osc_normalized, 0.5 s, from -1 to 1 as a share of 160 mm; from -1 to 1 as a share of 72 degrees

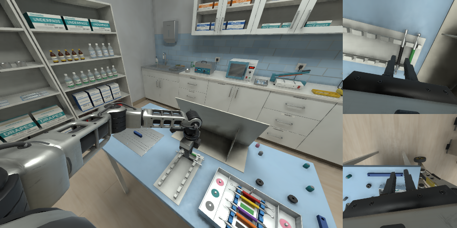R 300 -421 150, 0 0 -100, -100 -9 0, 22. L 486 131 53, 0 0 -100, 99 -14 0, 24. Base. Camera 119 41 532, 74 38 -55, 46 -89 0

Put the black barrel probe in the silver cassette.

[0.000, 0.000, 0.000, 0.000, 0.000, 0.000, 0.59, 0.002, 0.004, -0.171, 0.006, 0.004, 0.000, 0.57, 0.000, 0.000, 0.000]
